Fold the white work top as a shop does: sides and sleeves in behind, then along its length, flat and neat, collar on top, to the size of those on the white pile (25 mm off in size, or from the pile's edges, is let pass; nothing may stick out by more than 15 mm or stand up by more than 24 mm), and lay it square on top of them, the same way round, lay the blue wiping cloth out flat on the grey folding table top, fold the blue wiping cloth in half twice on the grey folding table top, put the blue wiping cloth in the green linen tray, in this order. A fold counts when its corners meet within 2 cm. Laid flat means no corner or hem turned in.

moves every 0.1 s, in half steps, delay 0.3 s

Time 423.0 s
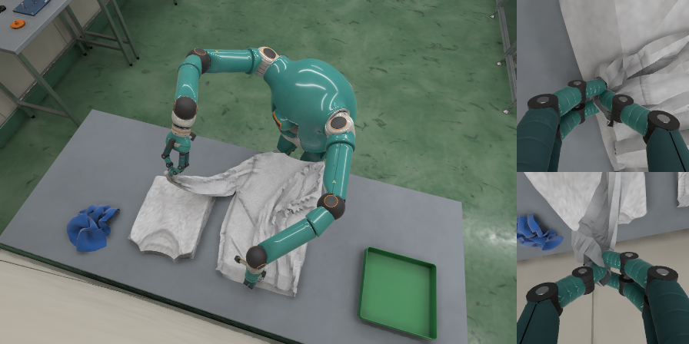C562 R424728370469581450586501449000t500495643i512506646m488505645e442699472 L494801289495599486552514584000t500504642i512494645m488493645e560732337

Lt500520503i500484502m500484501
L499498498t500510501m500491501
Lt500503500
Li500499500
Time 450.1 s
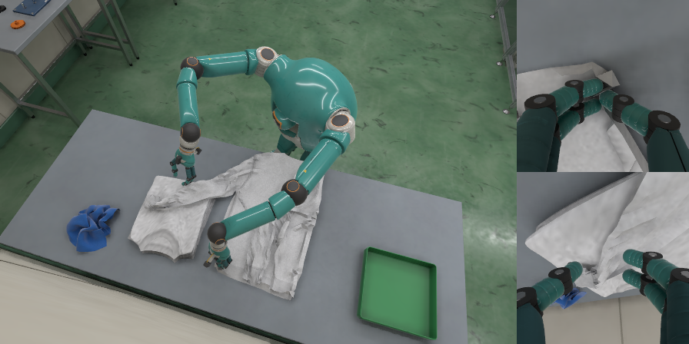C562 R420776388470589466580504439041t500470646i512529647m488529647e432716482 L460804306494598479418507557000t500505643i512492645m488492645e530736351

R585514544520482487500
R587512543517482486500
R585514544517482486500i500501500m500501500
R585514544520482487500e505494489
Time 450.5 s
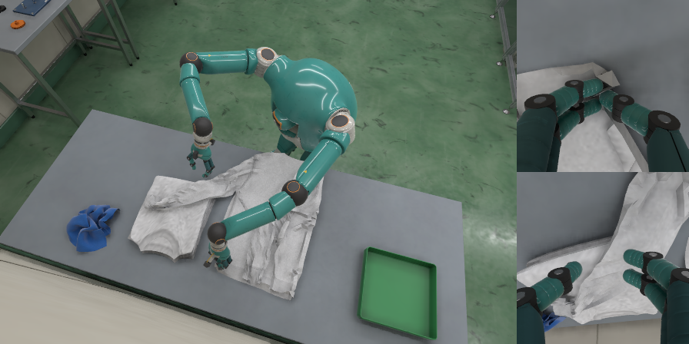C562 R439779398483595475587503451042t500470646i512529647m488529647e431713485 L460804306494598479418507556000t500505643i512492645m488492645e531736351

R585514544520482487500
R580516540517482486500
R573526537517484486500
R560532532513490491500
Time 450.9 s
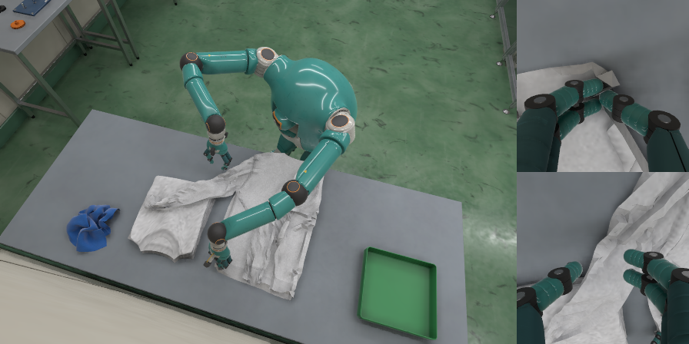C562 R458782408494599487593500463043t500470646i512529647m488529647e432713484 L460804306494598479418507557000t500505643i512492645m488492645e530736351

R548540525507496496500
R535546520
R527548515
R519546511
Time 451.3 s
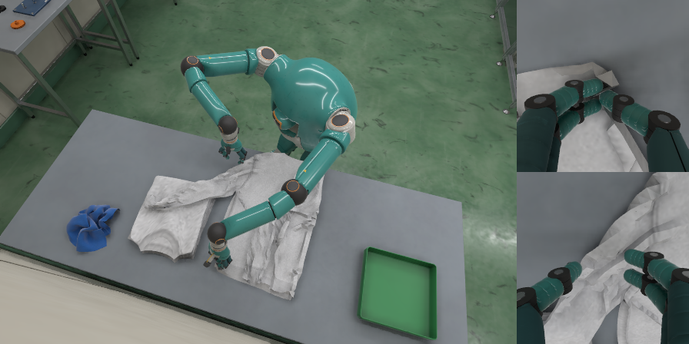C562 R474786417503600498596496474043t500470646i512530647m488530647e432715481 L460804306494598479418507557000t500505643i512492645m488492645e530736351

R512542507
R507536503e500514493
R504530502
R500522500
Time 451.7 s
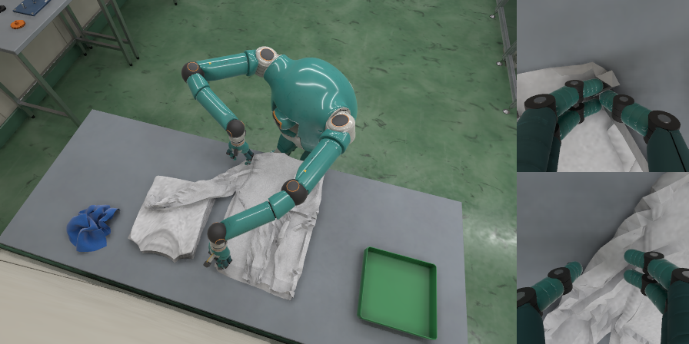C562 R480796420504600499596496474043t500470646i512530647m488530647e432720478 L460804306494598479418507557000t500505643i512492645m488492645e530736351

R498514501
R498508501
hold
hold
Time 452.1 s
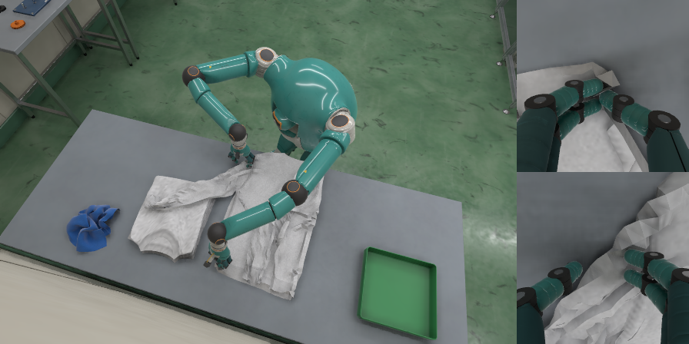C562 R481803421504600499596496474043t500470646i512530647m488530647e432724477 L460804306494598479418507557000t500505643i512492645m488492645e530736351

hold
Rt500502500i500499500m500499500
R502500499t500507498i500495499m500495499
Rt500503500i500498500m500498500
Rt500507498i500494499m500494499
Rt500500501i500499500m500499500
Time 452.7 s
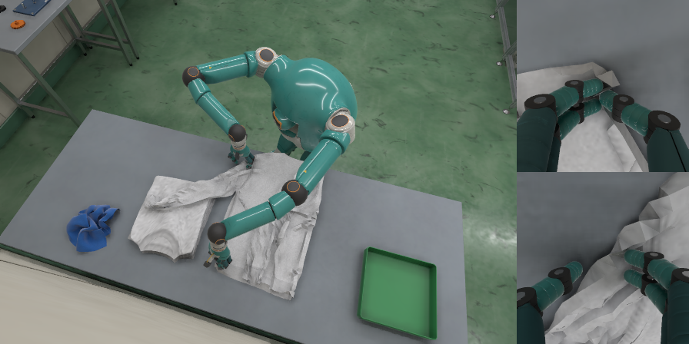C562 R481804421504600499596496474041t500471646i512529646m488529647e432724477 L460804306494598479418507557000t500505643i512492645m488492645e530736351

Rt500505499i500496499m500496499
Rt500499501i500501501m500501501
Rt500505499i500496500m500496500
Rt500499501i500498501m500498501
Rt500503500i500498500m500497500
R502502499t500508498i500494499m500494499
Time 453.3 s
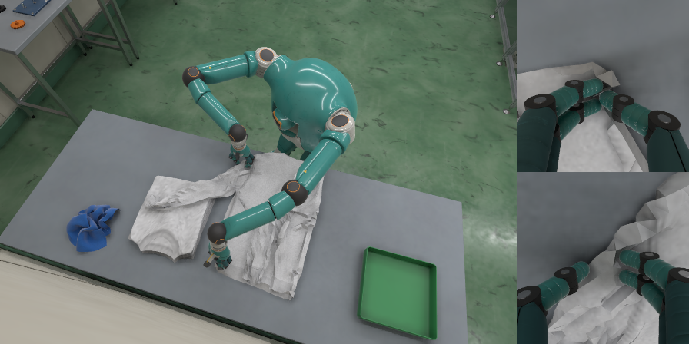C562 R481804421504600499596496474031t500477645i512525646m488525646e432724477 L460804306494598479418507557000t500505643i512492645m488492645e530736351

Rt500499500i500499500m500499500
Rt500503499i500496499m500496499
R500500500t500508498i500492498m500492498
Rt500513496i500489497m500489497
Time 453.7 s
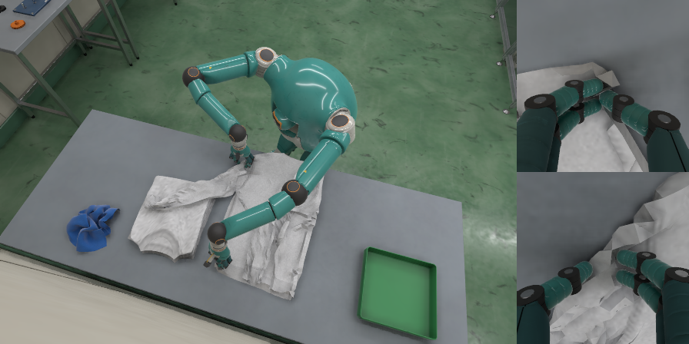C562 R481804421504600499596496474021t500482644i512521646m488520646e432724477 L460804306494598479418507557000t500505643i512492645m488492645e530736351

R502500499t500511496m500491497
Rt500508497i500492498m500493498
R502500499t500505499m500495499
R502500499i500495500m500496500
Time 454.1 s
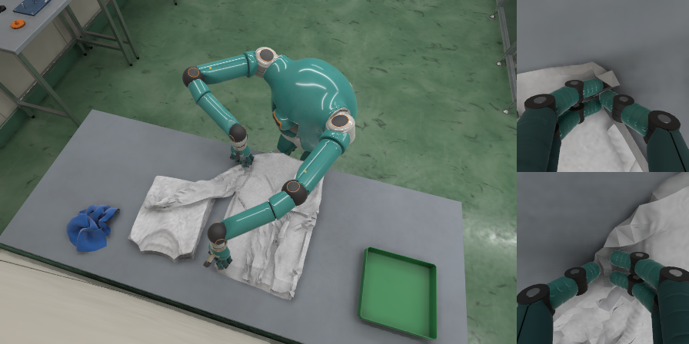C562 R481804421504600499596496474005t500491642i512513644m488512644e432724477 L460804306494598479418507557000t500505643i512492645m488492645e530736351

R502500499t500503500i500496500m500496500
R502500499t500504499m500496499
Rt500504499i500496499m500495499
Rt500504499i500496499
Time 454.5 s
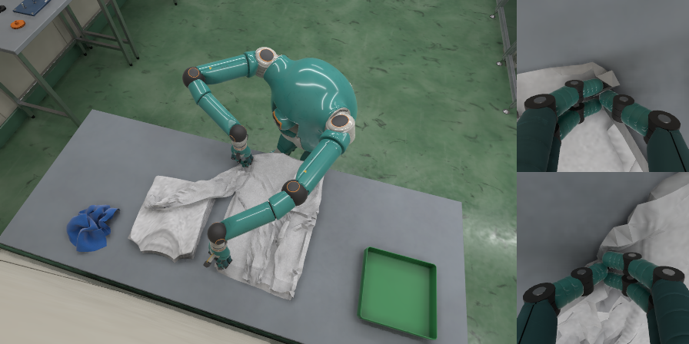C562 R482804420504600499596496474000t500496640i512507643m488507643e433724476 L460804306494598479418507557000t500505643i512492645m488492645e530736351

Rt500504499i500496499m500496499
Rt500505499i500496499m500496499
Ri500496499m500495499
Rt500505498i500495499
Rt500506497m500494498
Ri500494498
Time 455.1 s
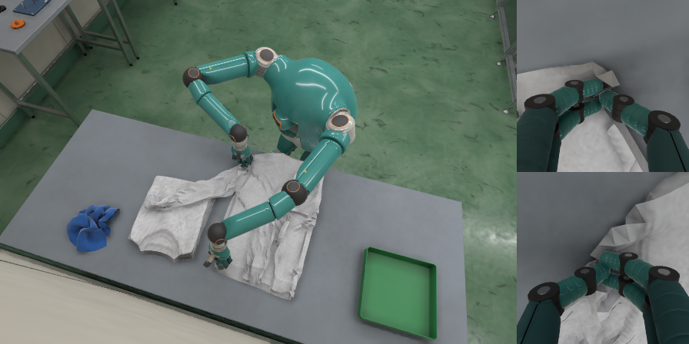C562 R482804420504600499596496474000t500499641i512505643m488504644e433724476 L460804306494598479418507557000t500505643i512492645m488492645e530736351

Rm500494498
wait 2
Rt500506497
hold
R500498500
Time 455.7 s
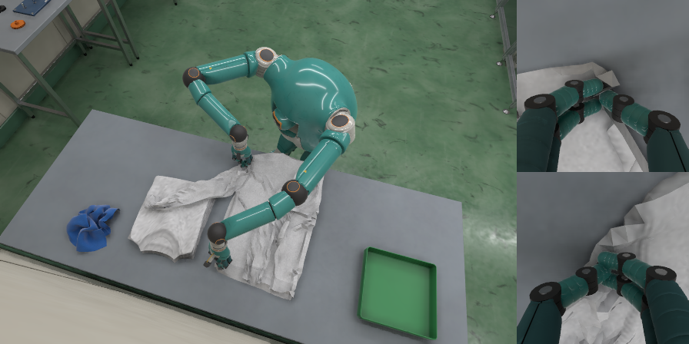C562 R482804420504600499596496474000t500500641i512503644m488502644e433724476 L460804306494598479418507557000t500505643i512492645m488492645e530736351

R502492499
R503486501i500494498m500494497
R504482499
R504480499
R503478498500498500500
R503480498t500506497
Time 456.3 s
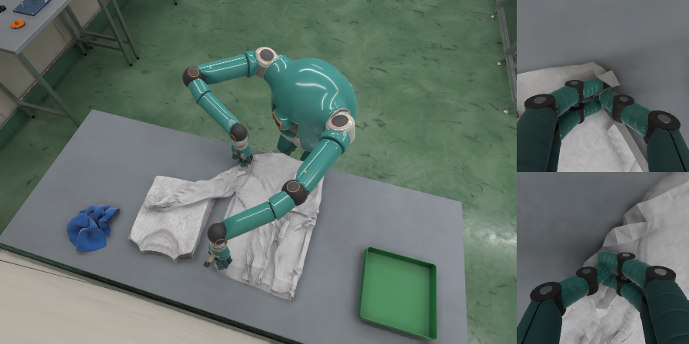C562 R482802420504600499596496474000t500500641i512503644m488502644e433723476 L460804306494598479418507557000t500505643i512492645m488492645e530736351

R503486498
R502492499
hold
hold
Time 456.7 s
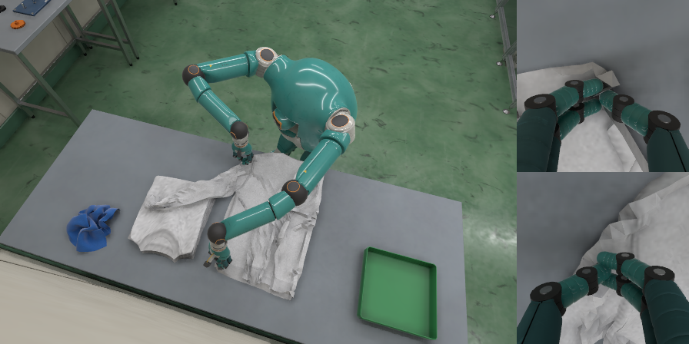C562 R483798420504600499597496475000t500500641i512502644m488502644e433721476 L460804306494598479418507557000t500505643i512492645m488492645e530736351

hold
R498500501500492500500t500504499i500497499m500496499
R498498501500484500500t500505498i500496498m500495498
R500496500500474500500t500501499i500499499m500498499
R499494498499466503500t500494502i500504501m500504501
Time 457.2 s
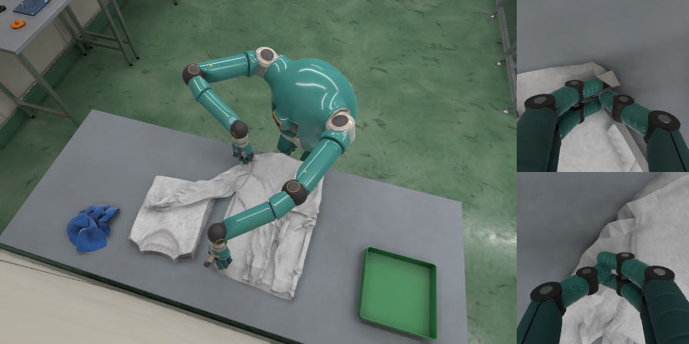C562 R483797420504600499597496475000t500500641i512502644m488502644e433720476 L460804306494598479418507557000t500505643i512492645m488492645e530736351

R499494498499462503500t500488503i500509502m500509502
R499494498500460500500t500489503
R499494498500462500500t500490502i500508501m500508501
R497494499499462503500e502492499
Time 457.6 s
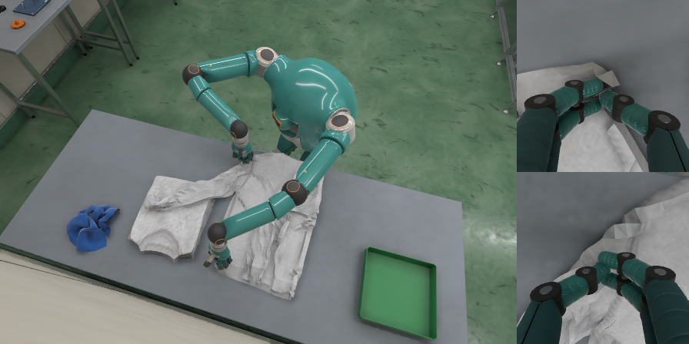C562 R483796420504600499600496492000t500498642i512504645m488503645e433720476 L460804306494598479418507557000t500505643i512492645m488492645e530736351

R498494501499462503500t500495500i500504500m500505500
R500496500498462501500t500496500i500504500m500505500
R499496498500462500500t500496500i500504500
R499494498501462502500t500496500i500504500m500504500
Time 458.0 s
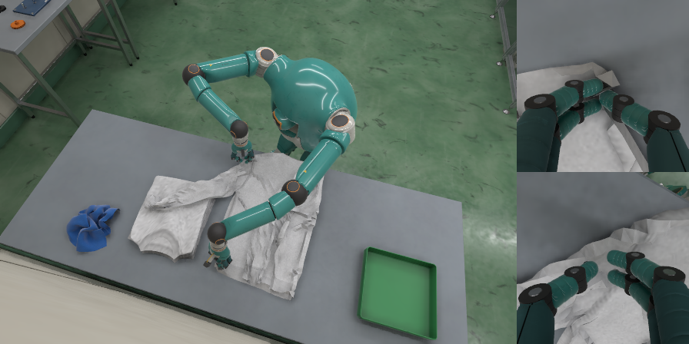C562 R482795420503600500598497521010t500486645i512513646m488513647e434720476 L460804306494598479418507557000t500505643i512492645m488492645e530736351

R499494498499462503500
R499494498498462501500t500497500i500504500m500504500
R497494499498462501500
R497494499501462502500t500497500i500504500m500504500
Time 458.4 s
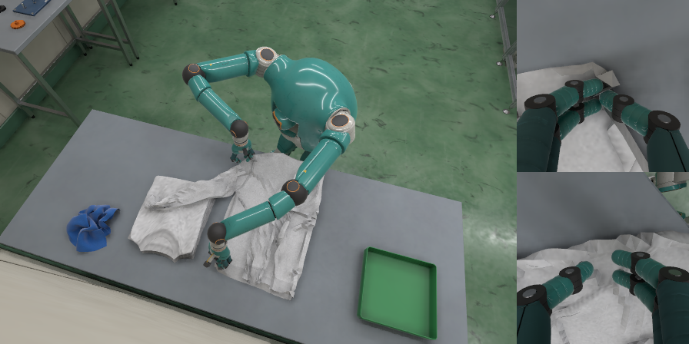C562 R482794420502600501588498548019t500481645i512517646m488518647e434719475 L460804306494598479418507557000t500505643i512492645m488492645e530736351

R499496498501462502500e502492499
R499496498498462501500t500496500i500503500m500503500
R500498500498462501500
R499500503500462500500t500497500i500503500m500503500
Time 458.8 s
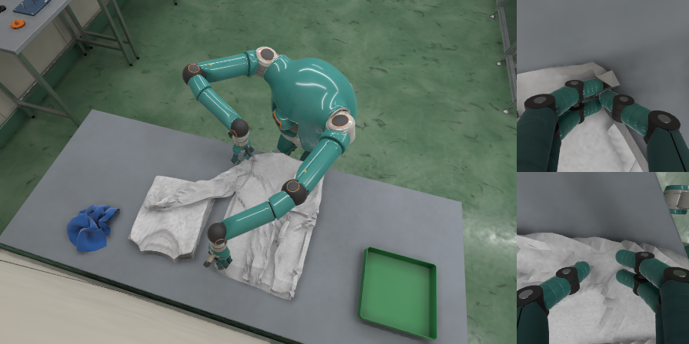C562 R482792420500600501570499571027t500478645i512521646m488522647e434719475 L460804306494598479418507557000t500505643i512492645m488492645e530736351

R500500500499462498500
R499500498497462499500t500497500i500503500m500503500
R498502501498462501500
R498502501498462501500t500497500i500503500m500503500
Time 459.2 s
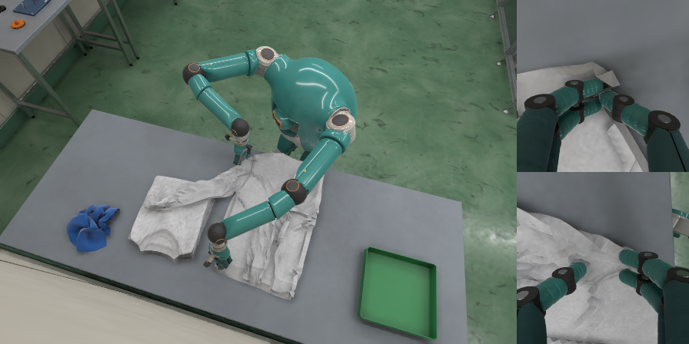C562 R482792420500600500547500588033t500474645i512524646m488525647e434719475 L460804306494598479418507557000t500505643i512492645m488492645e530736352

R498502501500462500500
R500500500499462498500t500497500i500503500m500503500
R500500500497462499500
R498502501498462501500t500497500i500503500m500503500
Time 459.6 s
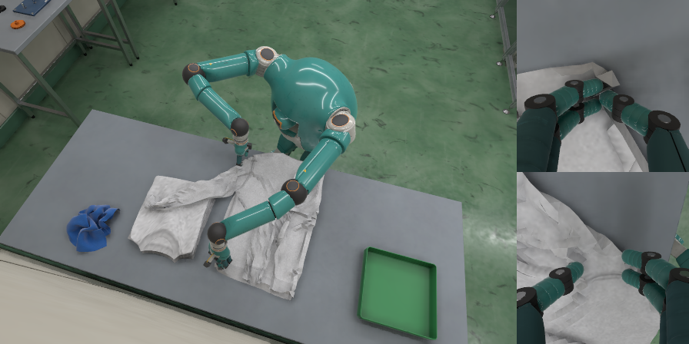C562 R481792420500600499520501598039t500471645i512528646m488528647e433720476 L460804306494598479418507557000t500505643i512492645m488492645e530736352

R498502501498462501500
R499502498497462499500t500497500i500503500m500503500e498496501
R499500498499462498500
R498500501500464500500t500497500i500503500m500503500
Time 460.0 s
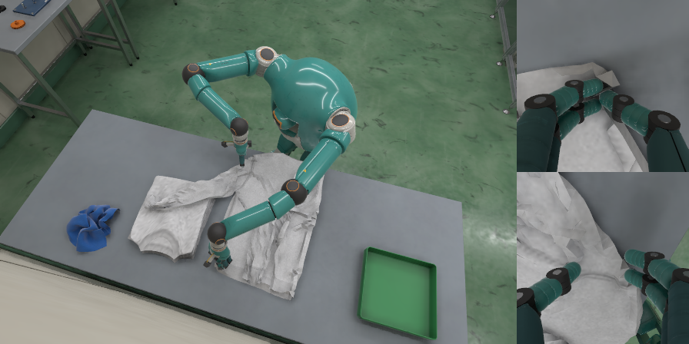C562 R481792420501600498491502600045t500468645i512530647m488531647e433721477 L460804306494598479418507557000t500505643i512492645m488492645e530736352

R497498499498464501500
R498504501498464501500t500498500i500503500m500503500
R500502500500470500500m500502500
R500500500500478500500
